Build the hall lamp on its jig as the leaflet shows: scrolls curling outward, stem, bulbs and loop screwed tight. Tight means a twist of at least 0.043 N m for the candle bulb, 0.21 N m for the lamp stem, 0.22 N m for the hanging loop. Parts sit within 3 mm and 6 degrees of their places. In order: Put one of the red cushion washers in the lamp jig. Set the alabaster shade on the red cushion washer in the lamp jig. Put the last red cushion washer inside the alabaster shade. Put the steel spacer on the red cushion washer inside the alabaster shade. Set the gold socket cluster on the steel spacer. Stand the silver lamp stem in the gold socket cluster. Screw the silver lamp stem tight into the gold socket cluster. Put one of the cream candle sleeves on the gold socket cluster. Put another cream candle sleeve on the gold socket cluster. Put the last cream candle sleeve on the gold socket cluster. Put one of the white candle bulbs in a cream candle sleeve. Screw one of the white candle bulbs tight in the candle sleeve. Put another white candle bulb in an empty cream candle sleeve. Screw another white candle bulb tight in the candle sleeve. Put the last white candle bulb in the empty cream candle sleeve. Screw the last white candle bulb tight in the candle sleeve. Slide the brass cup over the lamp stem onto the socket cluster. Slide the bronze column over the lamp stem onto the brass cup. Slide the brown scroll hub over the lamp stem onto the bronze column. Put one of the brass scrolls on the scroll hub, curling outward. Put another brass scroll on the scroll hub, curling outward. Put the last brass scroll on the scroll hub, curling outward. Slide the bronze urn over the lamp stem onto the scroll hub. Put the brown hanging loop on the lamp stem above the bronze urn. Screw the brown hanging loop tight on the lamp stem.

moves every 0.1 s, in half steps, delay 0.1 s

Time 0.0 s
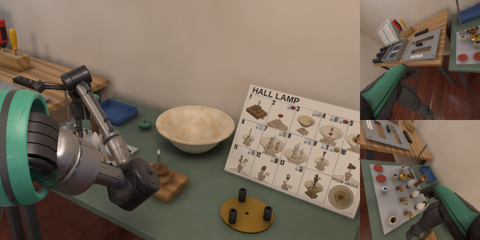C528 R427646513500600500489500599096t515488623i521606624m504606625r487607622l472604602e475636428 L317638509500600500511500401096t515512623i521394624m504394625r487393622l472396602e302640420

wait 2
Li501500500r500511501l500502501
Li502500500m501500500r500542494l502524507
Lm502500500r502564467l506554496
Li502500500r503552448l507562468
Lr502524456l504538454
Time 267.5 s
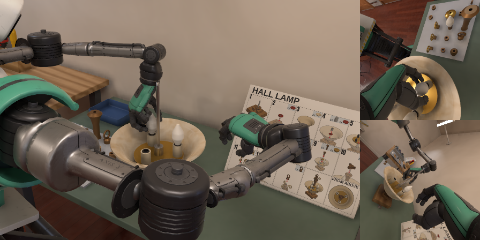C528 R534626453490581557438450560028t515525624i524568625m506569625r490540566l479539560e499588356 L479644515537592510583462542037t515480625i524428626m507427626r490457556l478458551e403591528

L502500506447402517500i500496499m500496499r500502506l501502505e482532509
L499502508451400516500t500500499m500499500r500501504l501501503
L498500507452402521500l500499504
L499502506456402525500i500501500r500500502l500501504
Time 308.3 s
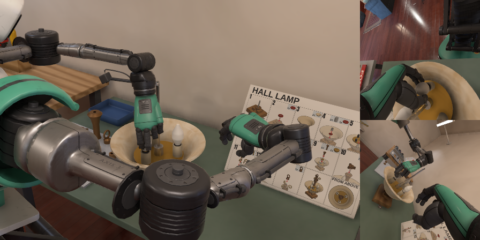C528 R534626453490581557438450560028t515525624i524568625m506569625r490540566l479539560e499588356 L477644489509594533500467594029t516477624i524432626m506433624r490460561l479460555e400591530

L495500507508608509500e538488467
L498500507509606511500r500499498l500499498e535486467
L499502508508606507500
L498502510507606502500t500486497r499499498l500499499
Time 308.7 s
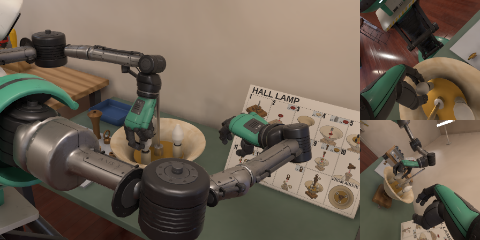C528 R534626453490581557438450560028t515525624i524568625m506569625r490540566l479539560e499588356 L476644489527594521568466565029t515477624i524432626m506432624r490459558l479460553e408589524

L500500510506592501500e510486490
L501500507503570500500e508484494
L502500506503540500500t502486497r500498499l500499499
L503500503502516499500
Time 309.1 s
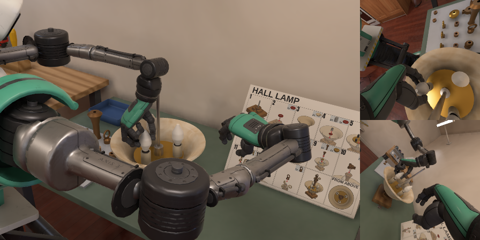C528 R534626453490581557437450560028t515525624i524568625m506569625r490540566l479539560e499588356 L476644490534594502594466509029t514476625i524432626m506432624r490458556l478459552e410587522

hold
L503500503502500499500
Lt502488497i499508498m500503500
L504500502502496499500t501495499i499503499m500501500
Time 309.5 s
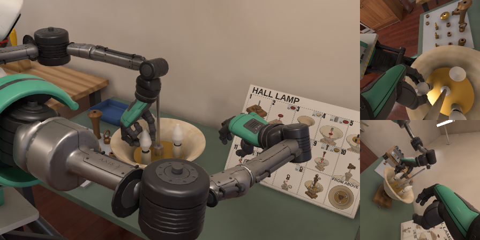C528 R534626453490581557438450560028t515525624i524568625m506569625r490540566l479539560e499588356 L476644490534594500594466502029t515476625i524432626m506432624r490457556l478458551e410587521

L504500502502494499500t500501500i500499500m500499500
L501500502502490499500i500499500m500499500
L501500502502482499500t500502500i500499500m500498500
L502500499500450497500t500502500i500498500m500498500
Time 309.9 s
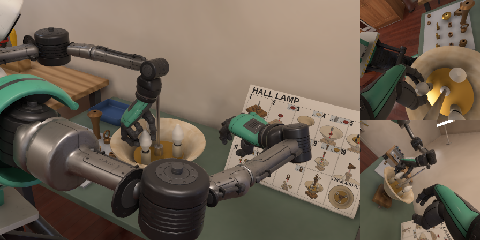C528 R534626453490581557438450560028t515525624i524568625m506569625r490540566l479539560e499588356 L476644490533594502594466505032t514478625i525430626m506431624r490457556l478458551e410587521

L503500495500416497500t500504500i500495500m500496501r500500501
L503500495497398497500t500505500i499492499m500493501r500501502l500501501e487510513
L502500496495394497500t501504500i499495499m500492501r500502506l500502503
L502500496494392492500t501502500m500496501r500501504l501502506
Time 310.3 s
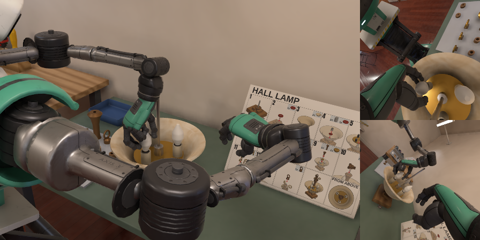C528 R534626453490581557438450560028t515525624i524568625m506569625r490540566l479539560e499588356 L477644489529594519578465552041t514481625i525425626m506426625r490457556l478458551e409589523

L503500497494392489500i500501500m500501500r500502506l501501503e462506533
L503498497495394491500r500501505l501502503
L504498499496394495500l501502503
L504498499493394495500t500499500e468494524
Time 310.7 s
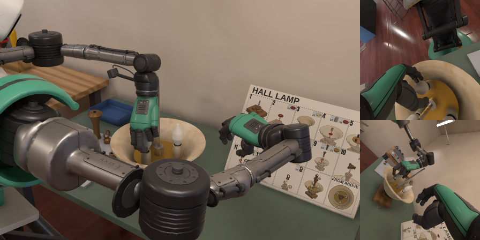C528 R534626454490581557438450560028t515525624i524568625m506569625r490540566l479539560e499588356 L477644489513593533515465593045t515483625i524423625m506423625r490460563l479460556e402590529

L504498502489392493500r500500501l500500502
L503498503490394488500
L500500503495394484500r500500501l500499501e465486523
L500498503498398476500
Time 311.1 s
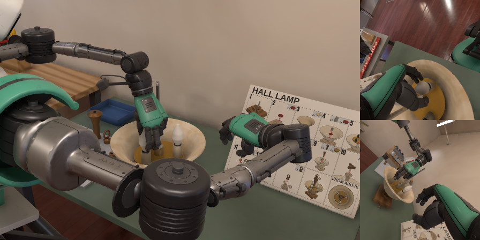C528 R534626453490581557438450560028t515525624i524568625m506569625r490540566l479539560e499588356 L477644489492595529442472577044t515483625i524424625m506424625r490460566l479462559e395590534

L497498500503402469500
L496500498508402465500
L497500497510400468500
L502500496510412477500
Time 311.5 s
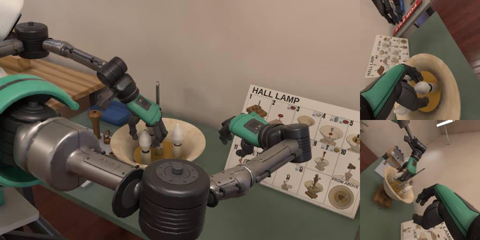C528 R534626454490581557438450560028t515525624i524568625m506569625r490540566l479539560e499588356 L477644490492597524402489516044t515483625i524424625m506424625r490459566l479461559e391587536

L504498499506430488500e549504468
L503500500505456496500
L500500500503482500500
L497502500501496502500
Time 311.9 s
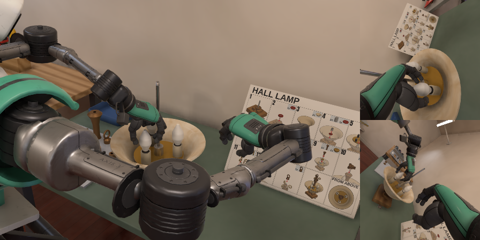C528 R534626453490581557438450560028t515525624i524568625m506569625r490540566l479539560e499588356 L478644489491597524406500465044t515483625i524424625m506424625r490459566l479461559e399588531

hold
hold
hold
L500498500500504500500t500496500i500504500m500503500
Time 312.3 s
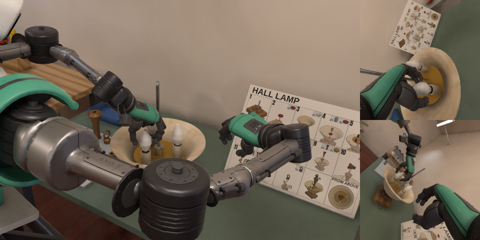C528 R534626454490581557438450560028t515525624i524568625m506569625r490540566l479539560e499588356 L477644489491597524407500463044t515483625i524424625m506424625r490459566l479461559e399588531

L499498498500508500500t500495500i500505500m500505500
L497498500500512500500t500495500i500505500
L497500500500522503500t500495500i500505500m500504500
L497500500496554511500t500495500i500505500m500504500
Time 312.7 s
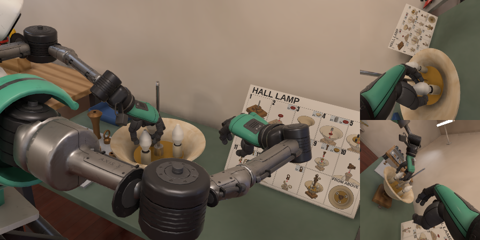C528 R534626453490581557438450560028t515525624i524568625m506569625r490540566l479539560e499588356 L477644489492597525405500470034t515478625i524429625m506428625r490459566l479461559e398588532

L498500501492586519500t500495500i500505500m500504500e451490529
L500498503489598527500t500501500i499500500m500504500
L501498502488596533500t500496499i499502500m500501500
L500500500492598532500t500491498i499505499m500502499r500500498l500500499
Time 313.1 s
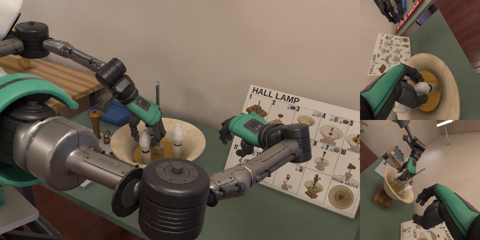C528 R534626453490581557438450560028t515525624i524568625m506569625r490540566l479539560e499588356 L477644489491596525406484530031t516476625i524430626m506431625r490459566l479461559e391586536

L499502498496604527500t500486496i499508498m500505498r500500497l501500497
L496502498502606519500i499509498
L495502497507606512500r500500497l501499497
L493502498509606508500r500500497l501500498e535502477
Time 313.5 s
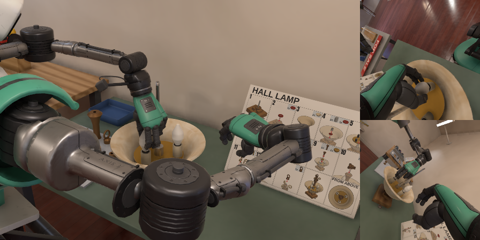C528 R534626453490581557438450560028t515525624i524568625m506569625r490540566l479539560e499588356 L477644489495595531456470585029t515475624i524430626m506432624r490460564l479461557e395589533

L493500501508608504500t501490498i500506499m500502500l500500498
L494500502507608505500t501489498r500500497l500500498
L494500505506608508500l500500498e536498471
L494500505508606509500i499505499r500499497l500499498e539490469
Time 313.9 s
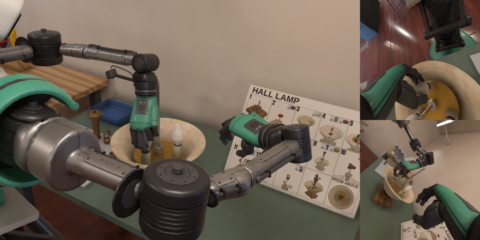C528 R534626453490581557438450560028t515525624i524568625m506569625r490540566l479539560e499588356 L477644489518594530530466589030t515476625i524431626m506432624r490460560l479460554e402590529

L497500505508606509500r500499497l500499498e536486468
L497500505507606505500
L498500507506604501500
L499500506503588500500r499499499l500499499e510488490
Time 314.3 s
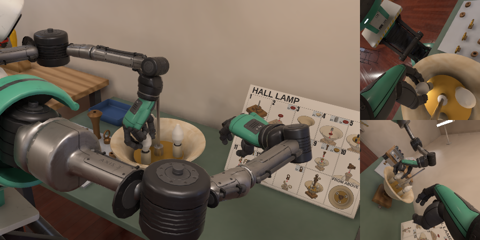C528 R534626453490581557438450560028t515525624i524568625m506569625r490540566l479539560e499588356 L476644489531594513585466540030t515476625i524431626m506432624r490459557l479459552e409588523

L501500504503566500500
L501500504502538499500
L501500502502514499500
L501500502t502488497i499506498r500499499
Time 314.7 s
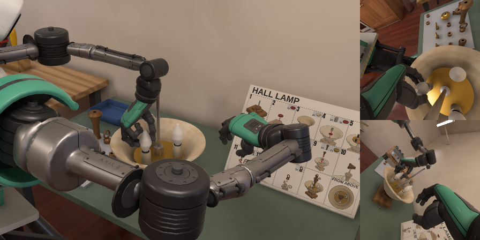C528 R534626453490581557438450560028t515525624i524568625m506569625r490540566l479539560e499588356 L476644490534594500594466502030t515476625i524430626m506432624r490458557l478458551e410586521

Lt502486497i499507498m501503500
Lt502489498i499506499
L501502502502496499500t500496499i500502500m500501500
L501502502500492497500t500501500i500499500m499500500r500501500
L501502502499488498500t500501500i500499500m500499500
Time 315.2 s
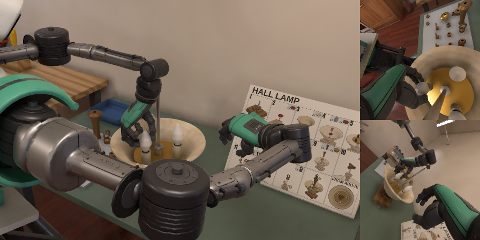C528 R534626453490581557438450560028t515525624i524568625m506569625r490540566l479539560e499588356 L476644490534594502594466503031t515476625i524430626m506431624r490457556l478458551e410586521

L500502500499480498500t500502500i500498500m500498500
L500500497500446500500t500502500i500497500m500497500
L502500496499410498500t500506500i500495500m500495500r500500501l500500501e495506507
L502500493497390497500i500495500m500493501r500502503l500501504
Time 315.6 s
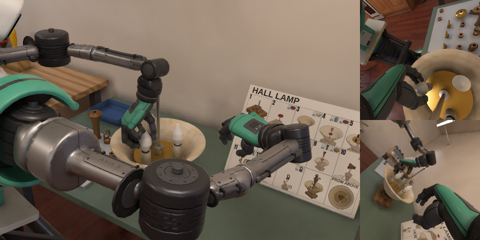C528 R534626454490581557438450560028t515525624i524568625m506569625r490540566l479539560e499588356 L476644490532594511589466530036t515479625i524427626m505428624r490458556l478458551e410588522

L501500494495386494500t500504500i500497500m501495501r500501506l500501503
L502500496492388491500t500501500m501499501r500501504l501502505e464508532
L503498497494388489500r500500503l500500503
L503498497494388492500m500501500r500500502l500500503
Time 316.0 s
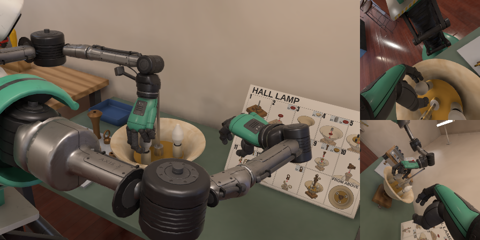C528 R534626454490581557438450560028t515525624i524568625m506569625r490540566l479539560e499588356 L477644490519593530536465586045t514483625i524423626m506423625r490460561l478460556e405590526

L505498496493388495500r500500502l500500502e467496526
L506498498491388495500r500500502
L504498499490388490500r500500502
L501498502492390483500r500500502l501500501e459484526
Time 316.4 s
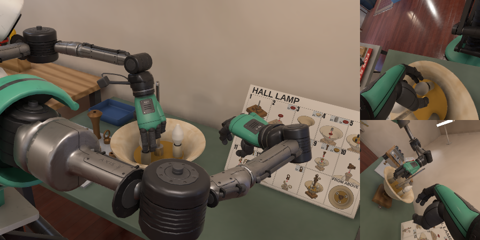C528 R534626453490581557438450560028t515525624i524568625m506569625r490540566l479539560e499588356 L477644489495595531458469586045t514483625i524423626m506424625r490460564l478460558e398589532

L500498503498394478500r500500502
L498498501502398470500e473496514
L497502497505402465500l500501501
L497502497509400467500
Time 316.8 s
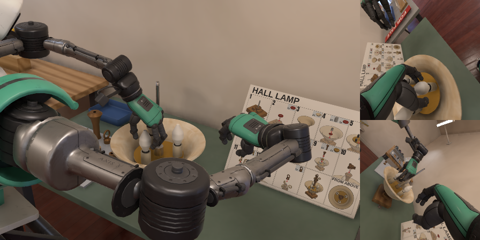C528 R534626453490581557438450560028t515525624i524568625m506569625r490540566l479539560e499588356 L477644489491597524406484531045t514483625i524423626m506424625r490460566l479460559e391587536

L500500497511396476500
L503498497510404484500
L504500499507424492500e560506459
L502500499503452497500
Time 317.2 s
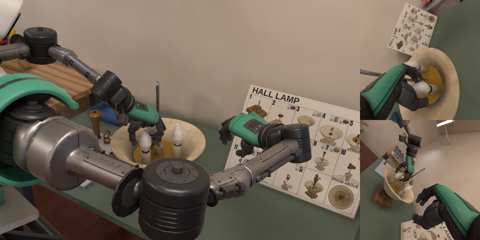C528 R534626453490581557438450560028t515525624i524568625m506569625r490540566l479539560e499588356 L477644489490597523408500461045t514483625i524423626m506424625r490460566l479461560e398589532

hold
L498498501501496502500
hold
Lt501498500i500501500
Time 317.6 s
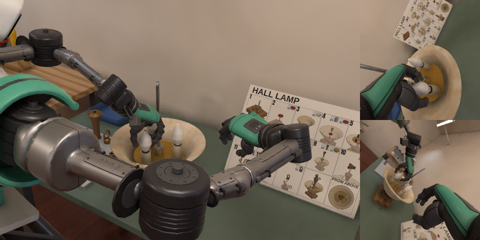C528 R534626454490581557438450560028t515525624i524568625m506569625r490540566l479539560e499588356 L477644489487597522414500448045t514483625i524423626m506424625r490460566l479461560e403590528

L499500498501502502500t501494500i500506500m500505500
L500500500500506500500
L498498501500512500500t500494500i500506500m500505500
L497498500500516500500t500494500i500506500m500505500
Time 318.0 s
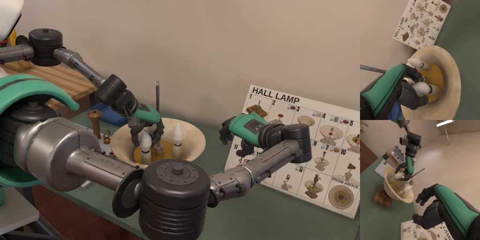C528 R534626453490581557438450560028t515525624i524568625m506569625r490540566l479539560e499588356 L477644489488597523413500451035t515478625i524429626m506428625r490460566l479461560e403590528

L497498500500538503500i500506500m500505500
L497500500497572505500t500499499i500501499m500505500
L496500501493592513500t500495498i499503499m500501499e437486540
L496498501489596524500t500489498i499505499m500502499r500500498l500499498
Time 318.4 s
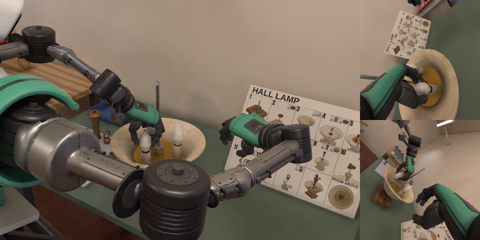C528 R534626453490581557438450560028t515525624i524568625m506569625r490540566l479539560e499588356 L477644489493597525401496487030t515477625i524431626m506432626r490460566l479461560e396589533

L498500501490594532500t501485497i499508499m500505498r500500497l501500497
L500500500491594533500i499509498l501499497
L500502500494596531500r500500497l501499497
L497502500498598523500t500487497r500500497
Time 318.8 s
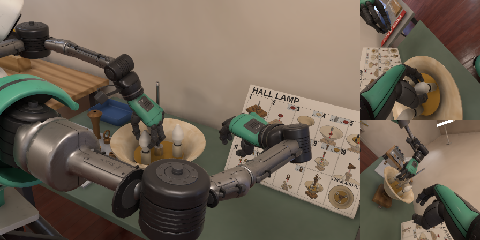C528 R534626453490581557438450560028t515525624i524568625m506569625r490540566l479539560e499588356 L477644489489596526419477554028t516475625i524431626m506432625r490460563l479460557e392587536

L496502501503600516500m500504499l500500498
L494502499509600511500t499486496r500500497l500500498
L494502499511600507500e537500475
L493500501508600504500r500499497l500499498
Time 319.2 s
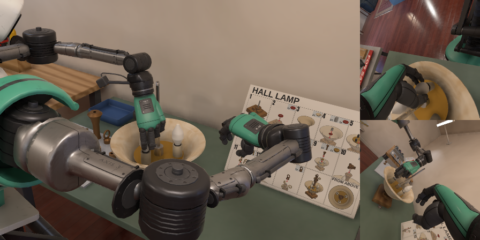C528 R534626453490581557438450560028t515525624i524568625m506569625r490540566l479539560e499588356 L477644489502594533478468592029t516476625i524431625m506432624r490460560l479460554e398590532

L493500503507600505500
L495500504506600508500e536496471
L497500505508600509500r500499498l500499498
L498500504508600509500
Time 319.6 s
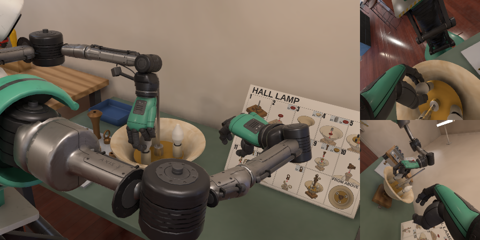C528 R534626453490581557438450560028t515525624i524568625m506569625r490540566l479539560e499588356 L476644489522594527547466582029t516476625i524431625m506432624r490459558l478459552e404590527

L498500504508600507500e531486472
L499500506507600502500m501503500r499498499
L499500506504590499500
L501500504502572499500t493486496
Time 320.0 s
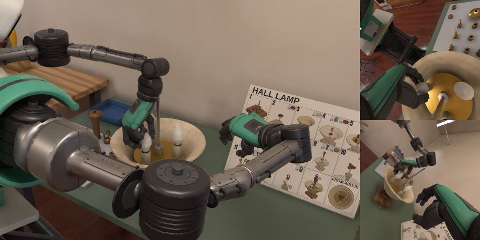C528 R534626453490581557438450560028t515525624i524568625m506569625r490540566l479539560e499588356 L476644490533594510590466528029t520475625i524431625m505432624r490458556l478458551e410588522

L500500500500500500500
Lt490487497m500506499
hold
hold
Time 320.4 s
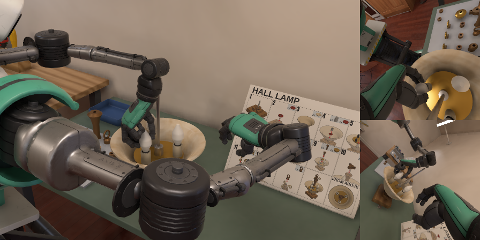C528 R534626454490581557438450560028t515525624i524568625m506569625r490540566l479539560e499588356 L476644490533594507592467522028t517475625i524433625m506430625r490457556l478458551e410588522

Lt494487496i499505499
hold
hold
hold
L502498493
hold
L502500493t493487496
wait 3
L504500492
hold
L504498492
hold
L505498491m501508498
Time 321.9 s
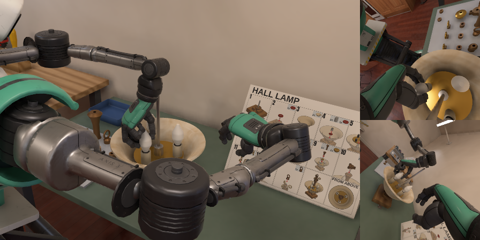C528 R534626454490581557438450560028t515525624i524568625m506569625r490540566l479539560e499588356 L476644490532594508592467522028t517474624i524433625m506429625r490457556l478458551e410588522

hold
L507498492
hold
hold
hold
hold
hold
hold
L507498492
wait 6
L507500492
hold
L507498492
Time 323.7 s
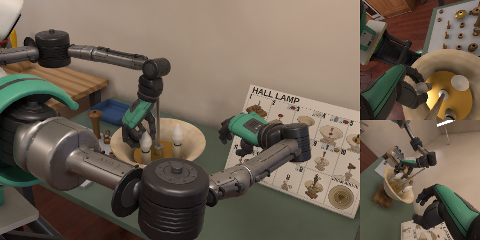C528 R534626454490581557437450560028t515525624i524568625m506569625r490540566l479539560e499588356 L477644490532594508592467522029t517474624i525431626m507428626r490457556l478458551e411588521

hold
hold
Lt493489497
hold
hold
L507498489
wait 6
L508500491
hold
hold
hold
hold
hold
L507502489
hold
Lm500510496
hold
hold
L508500491
hold
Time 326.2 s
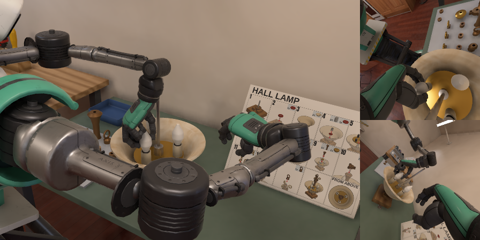C528 R534626454490581557437450560028t515525624i524568625m506569625r490540566l479539560e499588356 L477644490532594508592467522029t517473624i525431626m507428625r490457556l478458551e411588521

Lm499509498
L510500490
hold
Li499507498m500511497
hold
hold
Lm500510498
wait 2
Lm499511497
L510502490
hold
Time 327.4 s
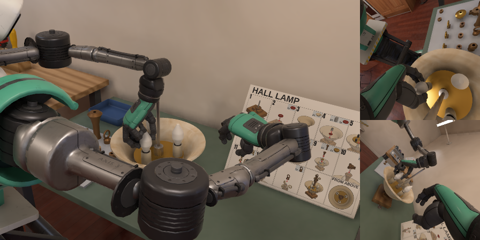C528 R534626454490581557437450560028t515525624i524568625m506569625r490540566l479539560e499588356 L477644490532594508592467521029t516473624i526430625m507427625r490457556l478458551e411588520

L508500488
hold
hold
Lt497491498
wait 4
L507500492497502497500
L503500495497506497500t499490498i498509499m499512497
